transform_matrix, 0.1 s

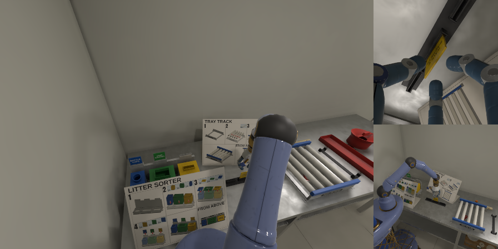R 463 -314 108, -1 0 -100, 100 1 -1, 29, tips 0 -23 147, 19 12 147, -20 12 147. Base. Camera 24 131 828, 77 -18 -61, -23 -97 0
matrix: -0.012 1.000 -0.006 0.463 1.000 0.012 -0.001 -0.314 -0.001 -0.006 -1.000 0.108; gripper: 0.029; thumb: 0.000 -0.023 0.147; index: 0.019 0.012 0.147; middle: -0.020 0.012 0.147
base: 0.000 0.000 0.000

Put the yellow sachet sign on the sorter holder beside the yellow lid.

matrix: -0.012 1.000 -0.006 0.464 1.000 0.012 -0.002 -0.314 -0.002 -0.006 -1.000 0.102; gripper: 0.030; thumb: 0.000 -0.023 0.146; index: 0.020 0.012 0.147
